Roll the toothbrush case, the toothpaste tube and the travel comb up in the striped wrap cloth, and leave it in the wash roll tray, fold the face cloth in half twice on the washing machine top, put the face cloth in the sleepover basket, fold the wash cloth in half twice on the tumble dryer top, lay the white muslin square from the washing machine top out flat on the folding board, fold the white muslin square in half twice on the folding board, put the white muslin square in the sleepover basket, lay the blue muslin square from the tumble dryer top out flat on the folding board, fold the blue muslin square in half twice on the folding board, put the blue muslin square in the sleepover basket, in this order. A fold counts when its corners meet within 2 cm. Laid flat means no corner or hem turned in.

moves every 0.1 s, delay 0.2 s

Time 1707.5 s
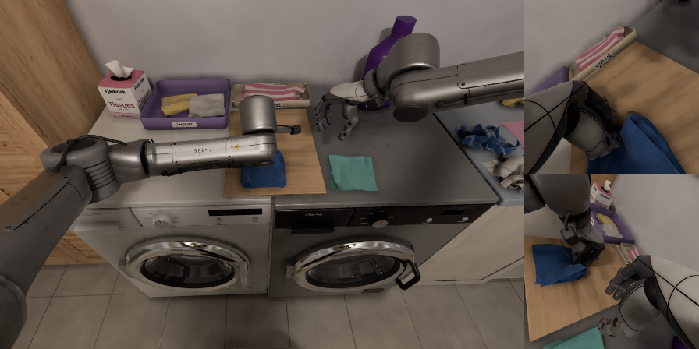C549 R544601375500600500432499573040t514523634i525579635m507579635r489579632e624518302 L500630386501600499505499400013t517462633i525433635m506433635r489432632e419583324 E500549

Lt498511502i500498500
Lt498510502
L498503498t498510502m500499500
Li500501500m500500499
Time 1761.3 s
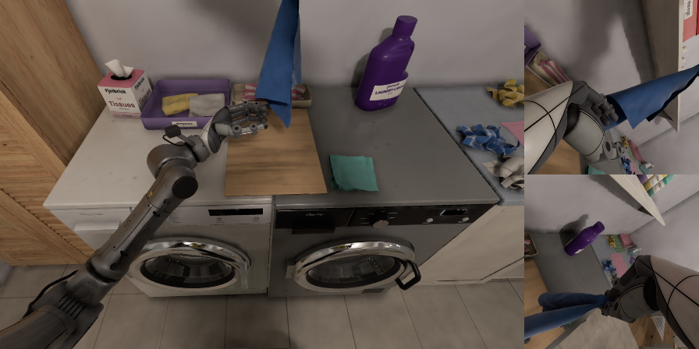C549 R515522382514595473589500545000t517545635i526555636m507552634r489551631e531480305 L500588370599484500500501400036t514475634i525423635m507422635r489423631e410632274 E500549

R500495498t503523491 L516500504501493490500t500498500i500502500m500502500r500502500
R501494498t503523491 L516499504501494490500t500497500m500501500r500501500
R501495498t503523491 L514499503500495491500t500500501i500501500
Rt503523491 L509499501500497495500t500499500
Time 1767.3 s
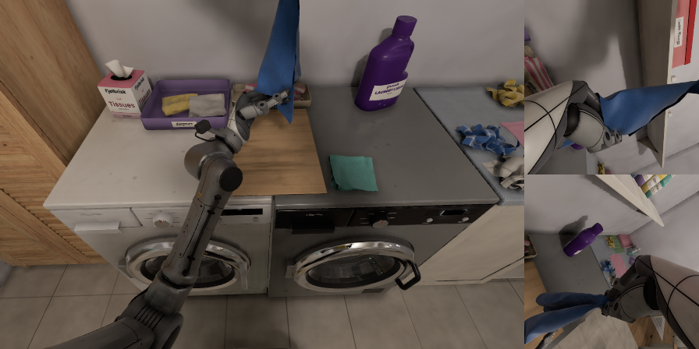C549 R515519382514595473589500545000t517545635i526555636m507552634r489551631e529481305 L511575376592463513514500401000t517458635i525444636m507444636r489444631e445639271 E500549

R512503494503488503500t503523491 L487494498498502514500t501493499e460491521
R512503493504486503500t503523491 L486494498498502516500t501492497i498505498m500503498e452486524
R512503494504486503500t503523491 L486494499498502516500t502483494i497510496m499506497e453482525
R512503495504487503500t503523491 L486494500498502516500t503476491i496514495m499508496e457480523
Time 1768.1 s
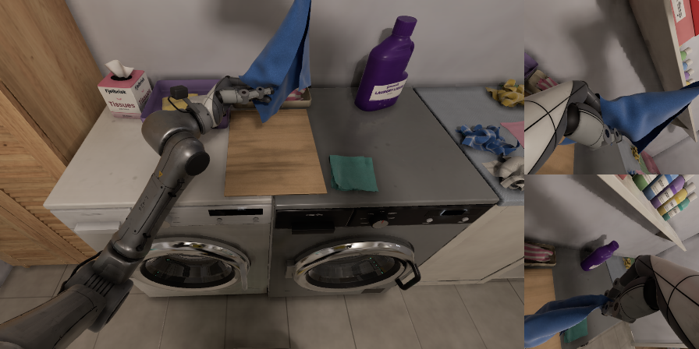C549 R523523379514598485570501572000t517544635i526555636m507552634r489551631e549466295 L502573376600500509509500400000t517457635i525445636m507449636r489448631e419630285 E500549

R512507496504488506500t503523491e543502499 L488490499499504516500t503476491
R513508497504488506500t503523491 L489490500499504516500t503476491
R512508497504488507500t503523491 L490490500500504516500t503477491
R511508496504488507500t503523491 L489490500500504516500t503477490i498517493
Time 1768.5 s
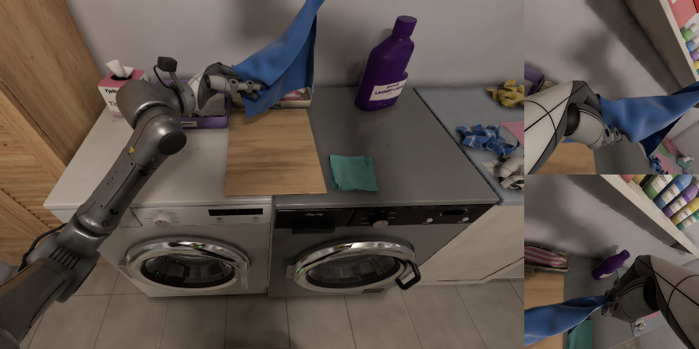C549 R527526379509599493556501583000t517544635i526555636m507553635r489551631e564463291 L496570376597522504504500400000t517456635i524444636m507449636r489448631e405617294 E500549

R511508496504488507500t503523491 L489489499500504516500t503477490
R511510496503488507500t503523491 L491488499500504516500t503477491
R510512497502488507500t503523491 L493488499500504516500t502478491i494513494
R509513497501488507500t503523491 L494488500501504515500t502478491i493512495
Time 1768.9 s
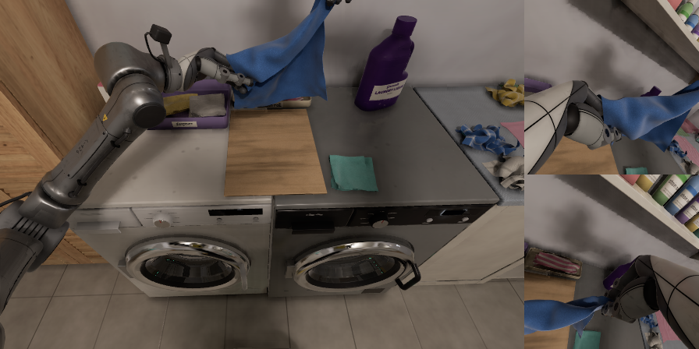C549 R531530378500600500540500592000t517544635i526555636m507553635r489551631e580464288 L491567376590544499499500400000t518455635i528447635m507449636r489448631e394602302 E500549

R508513497501488507500t503523491 L494488500501504515500t502478491
R508513497502488508500t503523491e529514499 L493488499501504516500t502478491
R508514497502488508500t503523490e528515499 L493488499501504516500t502478491i495515494
R508513497502488507500t503523490e527517500 L495488499501504516500t502478491
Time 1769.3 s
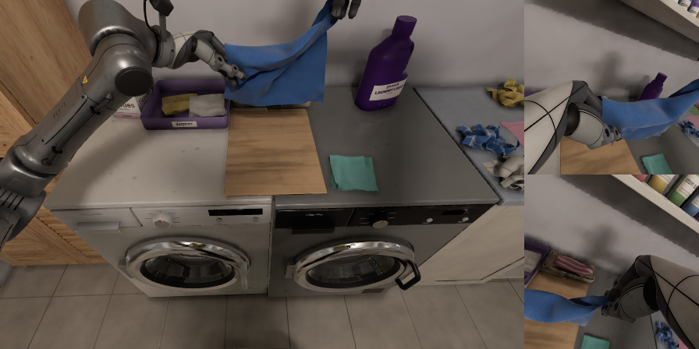C549 R534536377490600501523501597000t517544635i526554636m507553635r489551631e593468287 L488564376578563495493500400000t518455635i526445636m507449636r489448631e389587308 E500549

R508515497501487507500t503523490e526519501 L497487499501503516500t502478491
R507517498500487508500t503523490e524519503 L498487499502502516500t502478491
R506519498500488508500t503523491 L499487499502502516500t503478491
R504520498500489508500t503523491 L500488498502502516500t503477491
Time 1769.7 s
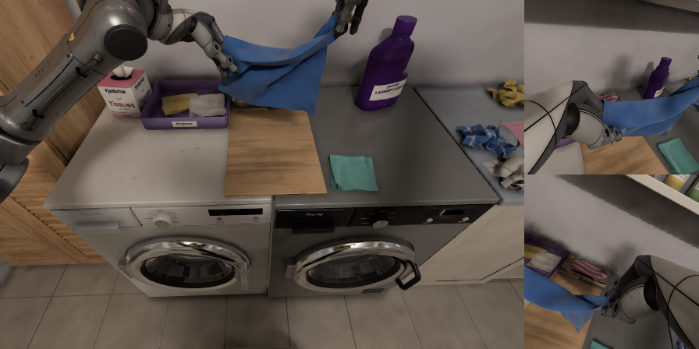C549 R536542377480598500504501600000t517544635i526554636m507553635r489551631e605475286 L485559376561579493488500401000t517456635i524444636m506449636r489448631e388572314 E500549

R503520498500488508500t503524491 L499488498502502515500t503477491
R503520498499488508500t503524491 L498487499502502515500t503478491
R502514498500491506500t503523490 L499490499502501512500t503478491
R501506499500496503500t503523490 L500495498501501506500t503478491
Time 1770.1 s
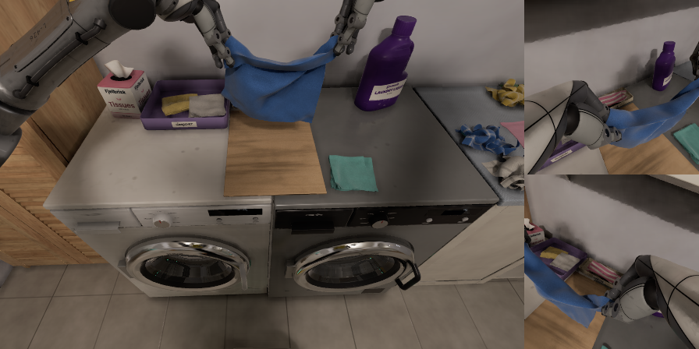C549 R537551376470595496487500599000t517544635i526554636m507553635r489551631e614483287 L483556376542591493485500401000t517455635i524444636m507449636r489448631e390559319 E500549

Rt503523490 Lt503478491
Rt503523491 Lt503478491
Rt503523491 Lt503478491
Rt503523491 Lt503478491
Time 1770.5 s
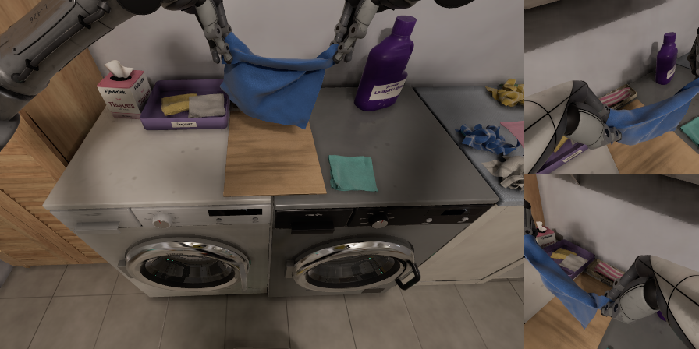C549 R537554376466594493481500598000t517544635i526554636m507553635r489551631e617487287 L483554376534594494484499401000t517455635i524444636m507449636r489448631e392554321 E500549

Rt503523491 Lt503478491
R499500498t503523491 L500499499t503478491
Rt503523491 Lt503478491
Rt503523491 Lt503478491
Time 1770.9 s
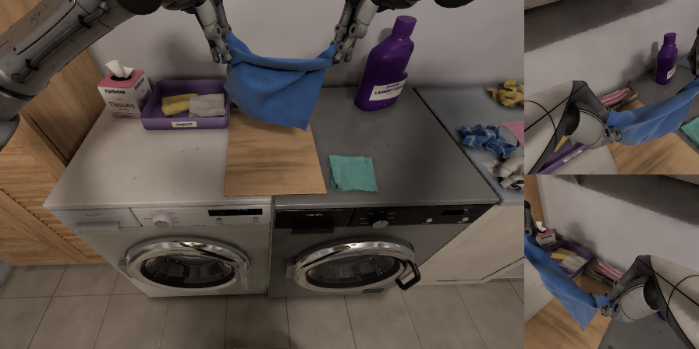C549 R537554376466594493481500598000t517544635i526554636m507553635r489551631e617487288 L483554376534594494484500401000t517455635i524444636m507449636r489448631e392554321 E500549

Rt503523491 Lt503478491
Rt503523491 Lt503478491
Rt503523491 Lt503478491
Rt503523491 Lt503478491
